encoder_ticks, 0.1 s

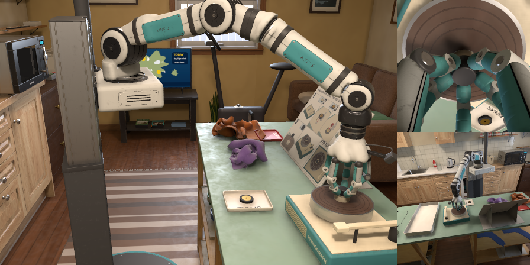R joints 44 67 55 -1 58 162, 560 -507 125, 0 0 -100, -90 43 0, 24, tips 0 -20 147, 19 -6 147, 12 17 147, -12 16 147, -19 -6 147. Torso joints 788. Base. Camera -49 -1200 573, 27 90 -33, 96 -28 1
2547,2810,2670,2038,2707,3890,24,0,-20,147,19,-6,147,12,17,147,-12,16,147,-19,-6,147,788,0,0,2048

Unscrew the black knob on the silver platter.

2547,2809,2673,2039,2707,3644,6,0,-4,136,-4,0,131,-2,-4,131,2,-3,132,4,2,131,788,0,0,2048
